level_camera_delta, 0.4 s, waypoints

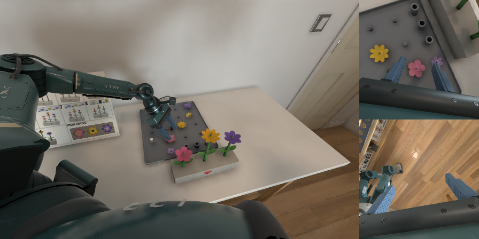R 575 207 -139, 0 100 0, 90 0 -44, 110. L -37 466 403, 47 86 -18, -35 0 -94, 58. Base. Head 26 44. Camera 1356, 0 70 72, 100 0 0

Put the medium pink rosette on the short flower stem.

R500500500 L498541500501500500500 B500500500 E500500
